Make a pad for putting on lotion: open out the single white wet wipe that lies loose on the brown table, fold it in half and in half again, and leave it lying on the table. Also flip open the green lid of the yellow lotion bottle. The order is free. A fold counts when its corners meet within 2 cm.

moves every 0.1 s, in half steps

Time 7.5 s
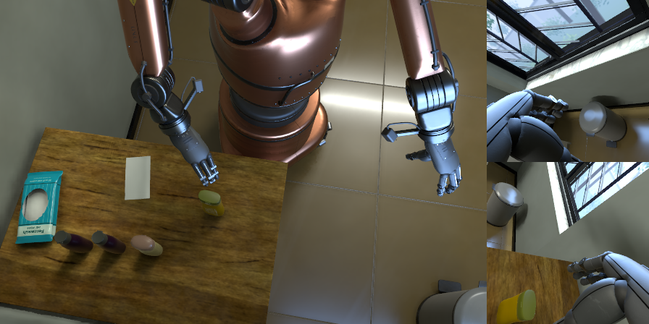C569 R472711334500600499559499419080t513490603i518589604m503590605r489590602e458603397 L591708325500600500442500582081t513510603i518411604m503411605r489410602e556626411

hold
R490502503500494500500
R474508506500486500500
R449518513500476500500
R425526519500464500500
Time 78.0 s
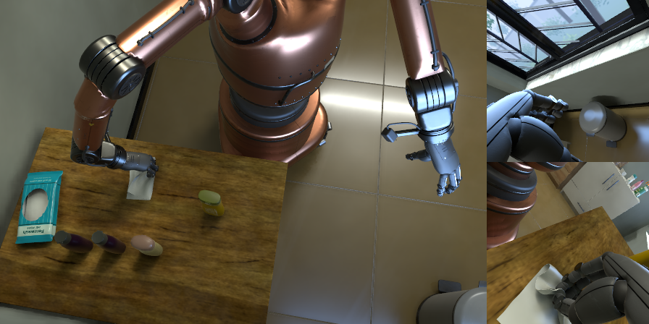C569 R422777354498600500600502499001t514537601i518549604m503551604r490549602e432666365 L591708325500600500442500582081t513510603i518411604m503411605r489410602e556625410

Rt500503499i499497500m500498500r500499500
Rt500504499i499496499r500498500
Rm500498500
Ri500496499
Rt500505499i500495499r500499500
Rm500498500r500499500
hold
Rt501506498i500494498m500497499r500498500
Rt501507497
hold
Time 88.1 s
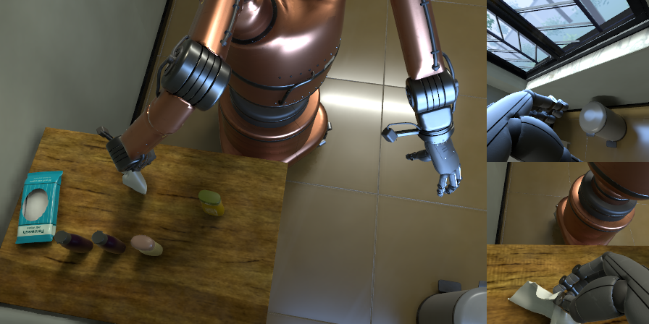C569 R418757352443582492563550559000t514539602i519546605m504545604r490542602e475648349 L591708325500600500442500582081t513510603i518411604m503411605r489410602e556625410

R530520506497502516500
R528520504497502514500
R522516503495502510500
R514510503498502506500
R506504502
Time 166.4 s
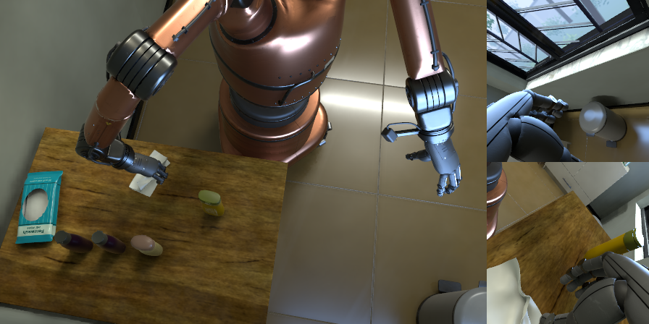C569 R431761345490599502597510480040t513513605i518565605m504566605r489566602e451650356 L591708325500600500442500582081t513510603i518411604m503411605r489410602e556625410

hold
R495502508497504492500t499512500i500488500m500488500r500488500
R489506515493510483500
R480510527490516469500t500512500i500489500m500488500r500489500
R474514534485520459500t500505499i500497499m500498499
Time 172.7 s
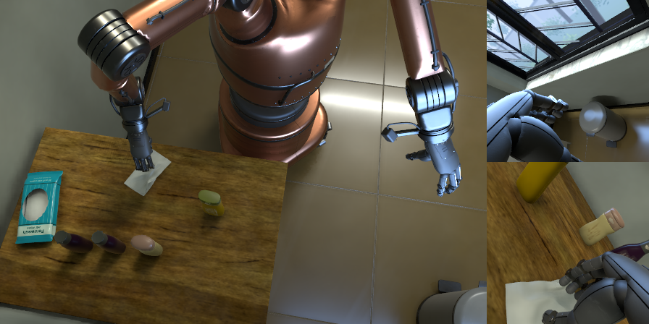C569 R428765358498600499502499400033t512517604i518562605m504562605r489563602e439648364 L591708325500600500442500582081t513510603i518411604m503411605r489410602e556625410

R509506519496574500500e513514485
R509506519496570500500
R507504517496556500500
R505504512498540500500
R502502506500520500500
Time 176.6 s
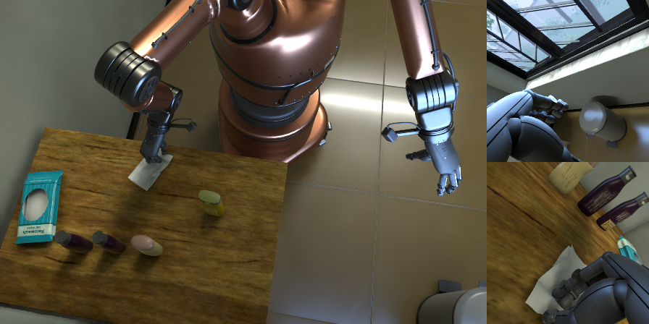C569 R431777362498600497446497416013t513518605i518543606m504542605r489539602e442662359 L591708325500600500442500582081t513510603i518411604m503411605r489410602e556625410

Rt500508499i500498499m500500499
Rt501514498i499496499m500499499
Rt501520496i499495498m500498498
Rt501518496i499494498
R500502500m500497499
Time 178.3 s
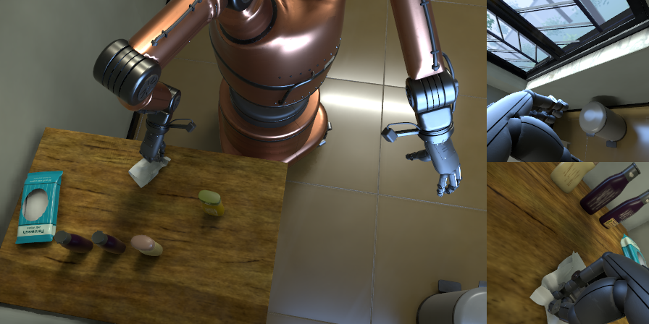C569 R431777362500600500446500416000t513528604i517539604m504537604r489539602e442659359 L591708325500600500442500582081t513510603i518411604m503411605r489410602e556625410

R498488498525502480500
R496486496528500478500
R496486494530500476500t502518493m499495497
R495488492530500476500
R491490491530500476500
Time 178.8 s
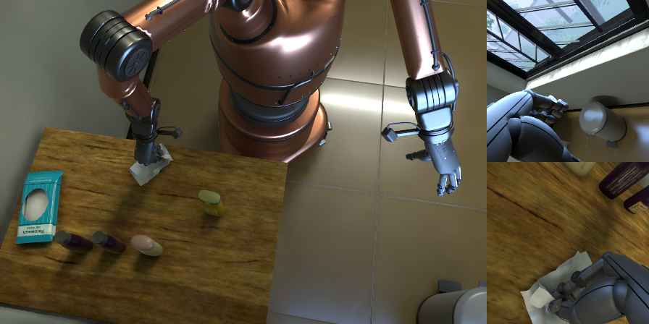C569 R431774361522594527450535421000t513529604i519538604m503536605r489539602e439646365 L591708325500600500442500582081t513510603i518411604m503411605r489410602e556625410

R489492491530500478500
R489494491527500480500
R492494493517500487500
R496496498
hold
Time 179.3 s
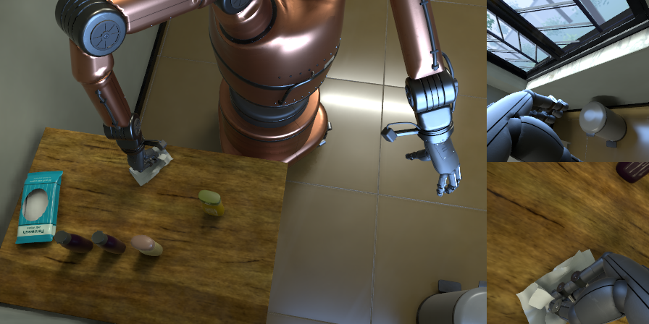C569 R429772359535583543456555429000t513530604i519538604m503536604r489539602e428645376 L591708325500600500442500582081t513510603i518411604m503411605r489410602e556625410

hold
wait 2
R500500502
hold
R500500502
hold
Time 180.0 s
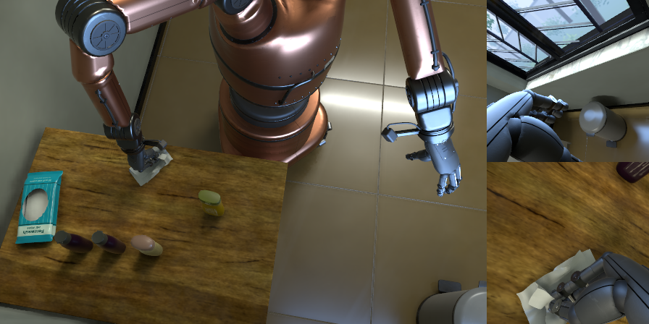C569 R429772360535583543456555429000t513530604i519538604m503536604r489539602e428646376 L591708325500600500442500582081t513510603i518411604m503411605r489410602e556625410

hold
hold
R508502507489500509500
R511504513477500518500
R513504511470500524500
R509506511468500526500
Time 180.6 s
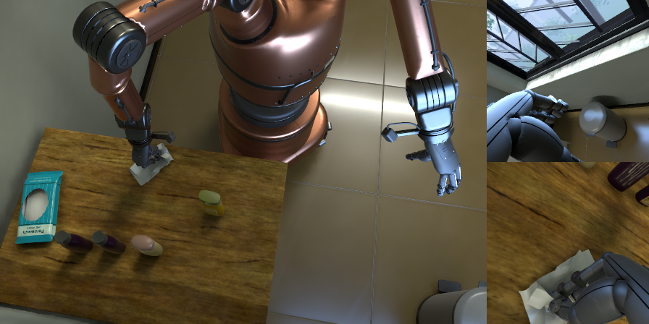C569 R431773361525592531451540423000t513529604i519538604m503536604r489539602e439646365 L591708325500600500442500582081t513510603i518411604m503411605r489410602e556625410

R503508510466500528500
R501510508466500528500
R504512504466500526500
R504512502468500524500
R502508502481500515500
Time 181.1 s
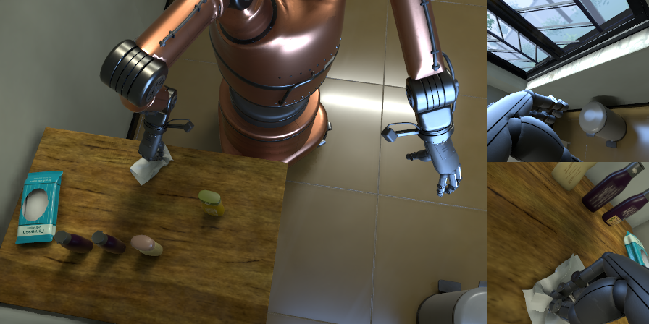C569 R431776362502600501446502416000t513530604i519538604m503536604r489539602e446660356 L591708325500600500442500582081t513510603i518411604m503411605r489410602e556625410

R502504502494500506500
R500500500
hold
hold
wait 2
R500498498
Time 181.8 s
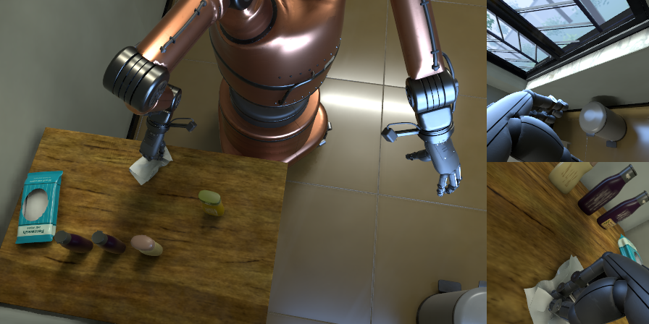C569 R431777362499600499445498416000t513530604i519538604m503536604r489539602e446662356 L591708325500600500442500582081t513510603i518411604m503411605r489410602e556625410

hold
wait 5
Rt502515494i498492496m501499498r500501500
Rt501507498i499502500m500508501r500508501
Rt500496500i499514502m500514501r500514501
Rt500492501i497516502m500515501r500514500
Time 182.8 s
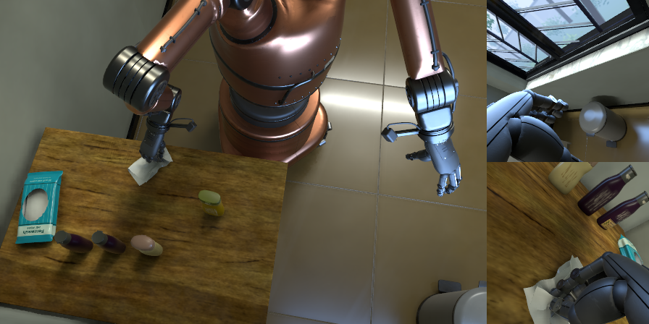C569 R431776362499600499445498416000t512531603i519542605m503542605r489545603e446662356 L591708325500600500442500582081t513510603i518411604m503411605r489410602e556625410

Rt500489501i498517500m500513500r501509500
Rt500493501i499509499m500509500r500507499
Rt500497500i500504499
Rr500503500
hold
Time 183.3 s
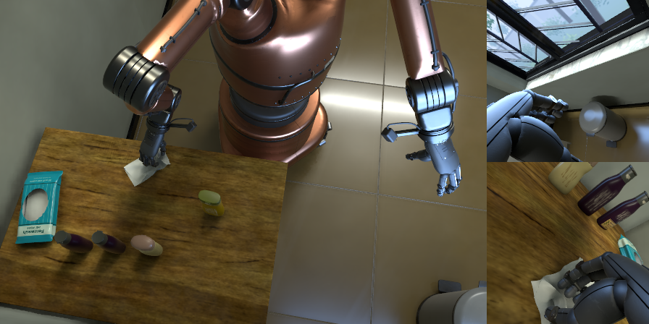C569 R431776362499600499445498416022t513522604i518557605m503556605r489557602e446662356 L591708325500600500442500582081t513510603i518411604m503411605r489410602e556625410

hold
R500496500t500493500i500507500m500507500r500507500
R500490500498500500500
R500480500498500502500
R500474502498500502500
R500470500
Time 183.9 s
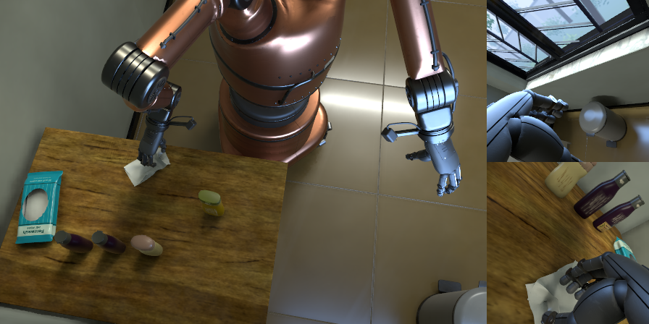C569 R431773362498600497446497416035t513515604i518564605m503563605r489564602e446658357 L591708325500600500442500582081t513510603i518411604m503411605r489410602e556625410

R500468500
R500472500
R500482500
R500492502
R500496502
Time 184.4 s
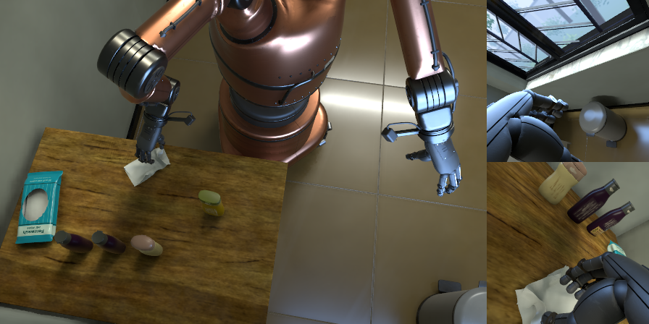C569 R431767362498600497446497416036t513515604i518564605m503563605r489564602e446652358 L591708325500600500442500582081t513510603i518411604m503411605r489410602e556625410

R500498500
hold
R500500500500502500500t500506500i500495500m500494500r500494500
R496502496500508500500t500511500i500489500m500489500r500489500
R495506492502518498500t500509500i500491500m500492500r500492500
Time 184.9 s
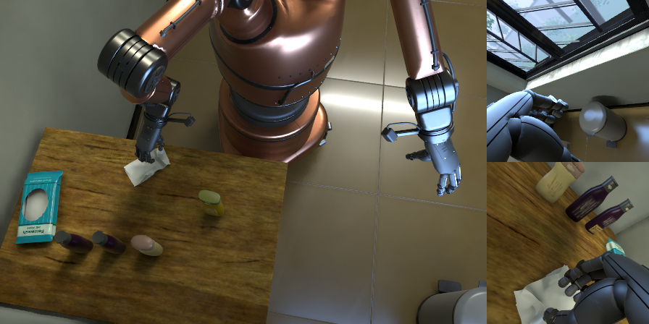C569 R430767361499600498442497419023t513521604i518557605m503556605r489557602e447652358 L591708325500600500442500582081t513510603i518411604m503411605r489410602e556625410

R489512487504530496500t500504500i500499500m501500500
R485516483506540494500t500502500i500497500m500497500r500497500
R485516485506536494500t500499500i499500500m500499500
R491516489504526496500t500502500i500497500
R496516494502514498500t500502500i500498500m500498500
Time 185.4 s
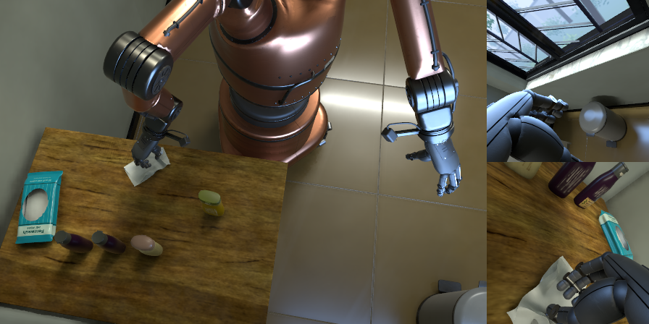C569 R428772358503600502421504438017t513524604i517554605m503554605r489553602e449652356 L591708325500600500442500582081t513510603i518411604m503411605r489410602e556625410

R498516498t500503500m500499500
R498516500m500499500
R500516502t500503499i500498499m500499499
R500514502t499500500i500501500m500499500
R500514500i500500501
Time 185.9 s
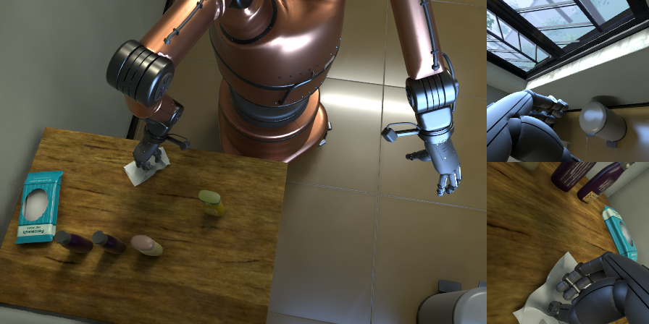C569 R427776358503600502421504439012t513528604i518552605m503552605r489553602e449656355 L591708325500600500442500582081t513510603i518411604m503411605r489410602e556625410

R500510500t500499501i500500501
R502506500t500497500i500502500m500503500r500503500
R504504502500500502500
R506504504498500504500t500495500i500506500m500505500r500505500
R506504506i500506500m500504500
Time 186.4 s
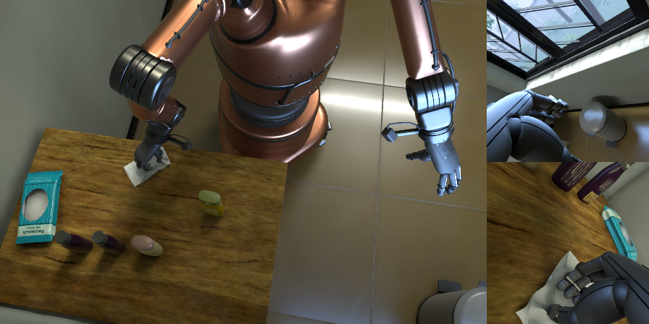C569 R428777358501600501421501439018t512524604i518555605m503555605r489556602e450658355 L591708325500600500442500582081t513510603i518411604m503411605r489410602e556625410

R506502506t500495500i500508500m500507500r500505500
R506502504500500500500t500495500i500507500r500503500
R506502504t500493500i500509500m500508500r500505500
R506502504t500492501i500508501m500507501r500503500
R506502504t501488501i500510501m500509501r500505500
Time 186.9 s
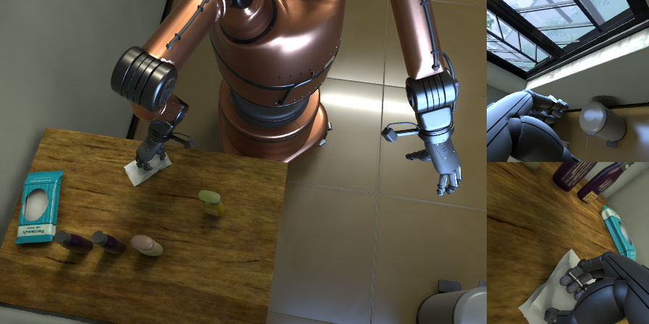C569 R429777359501600500421501439031t512519604i518563605m503563605r489562602e450659354 L591708325500600500442500582081t513510603i518411604m503411605r489410602e556625410

R506502504t501489500
R506502504500500500500t501490500i500507500m500506501
R504504502500500502500t500498500
R502504500498500502500t500503500
R500504502498496502500t500503500i500502500r500498500
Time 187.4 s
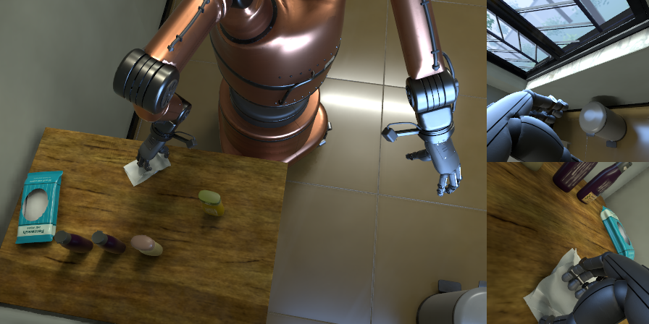C569 R430777359499600499421499439045t513511604i518570605m503568605r489565602e451660354 L591708325500600500442500582081t513510603i518411604m503411605r489410602e556625410

R498502504500492500500t500506500i500497500m500499500
R495502508502484498500
R491502511500476498500i500496500
R489502517500472500500t500503499i500497500m500498500r500498500
R487502521500468500500i500497500m500498500
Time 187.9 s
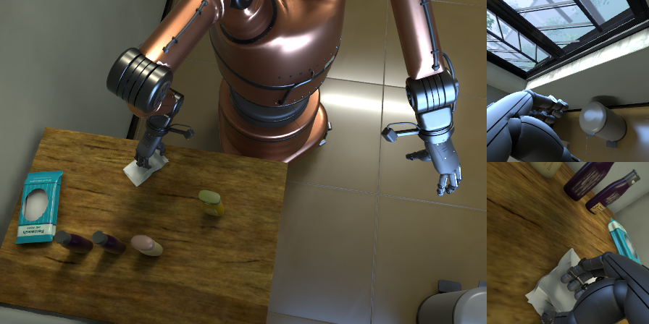C569 R428777362499600499434499425037t514517604i518567605m503566605r489563602e447662355 L591708325500600500442500582081t513510603i518411604m503411605r489410602e556625410

R487502521500466500500t499502500i500497500m500498500r500498500
R482502523500466500500m500498500r500498500
R482502525502466498500
R482502527502466498500t500501500i500498500r500498500
R482502527500468500500m500499500
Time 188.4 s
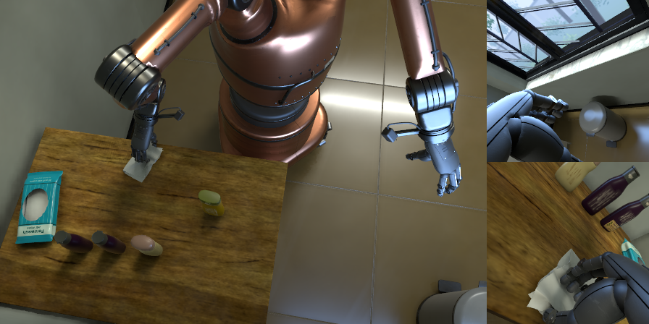C569 R424777368499600499461499408033t513519604i518565605m503564605r489560602e441665359 L591708325500600500442500582081t513510603i518411604m503411605r489410602e556625410

R482502527500470500500
R482502527502472498500t500499500r500499500
R482502525502474498500e485518511
R484502523500478500500
R487502519500482500500
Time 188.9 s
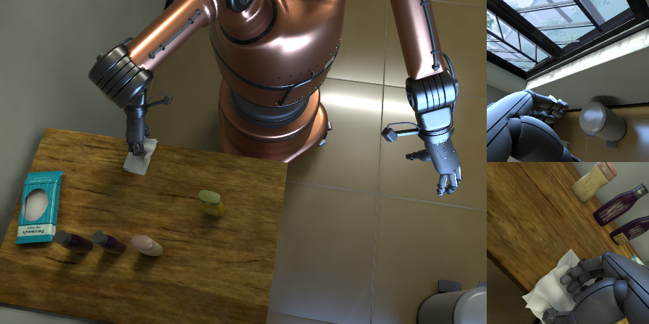C569 R420777373500600499482498402033t513518604i518564605m503564605r489559602e436668362 L591708325500600500442500582081t513510603i518411604m503411605r489410602e556626410

R489502513502486500500
R493502510502492500500
hold
Rt500499500
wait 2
R500496502
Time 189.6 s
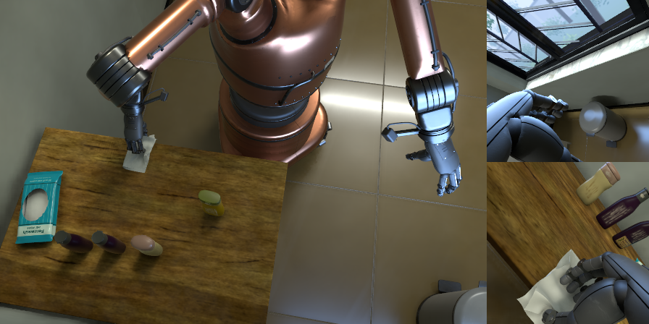C569 R418777375500600499488499401034t513517604i518564605m503563605r489559602e434669363 L591708325500600500442500582081t513510603i518411604m503411605r489410602e556626410

R500490504t500501500m500499500
R500480504498500500500t500503500i500498500
R501472508494500502500
R503474520490504501500t500499500r500504500
R504478530484506501500
